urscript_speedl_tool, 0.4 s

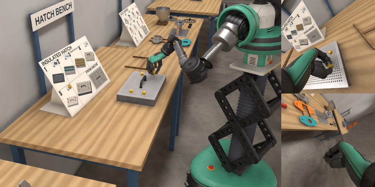R 604 694 2272, 35 93 15, -25 -7 97, 0, tips 15 48 122, 24 51 126, 5 46 123, -10 43 56, -22 42 51. L 88 759 1645, 0 100 0, 100 0 0, 10, tips 15 -34 124, 23 -59 125, 6 -58 125, -10 -43 56, -22 -42 51. Base. Camera 831, 1 48 88, 100 -1 0

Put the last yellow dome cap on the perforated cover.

speedl(in_tool([0.000, 0.000, 0.000, 0.00, 0.00, 0.00]), a=5) # right
rq_move(254) # right
set_thumb([0.000, 0.000, 0.000]) # right
set_index([0.000, 0.000, 0.000]) # right
set_middle([0.000, 0.000, 0.000]) # right
set_ring([0.000, 0.000, 0.000]) # right
set_little([0.000, 0.000, 0.000]) # right
speedl(in_tool([-0.001, -0.002, 0.016, 0.00, 0.00, 0.00]), a=5) # left
rq_move(255) # left
set_thumb([0.000, 0.000, 0.000]) # left
set_index([0.000, 0.000, 0.000]) # left
set_middle([0.000, 0.000, 0.000]) # left
set_ring([0.000, 0.000, 0.000]) # left
set_little([0.000, 0.000, 0.000]) # left
set_base([0.000, 0.000, 0.000])
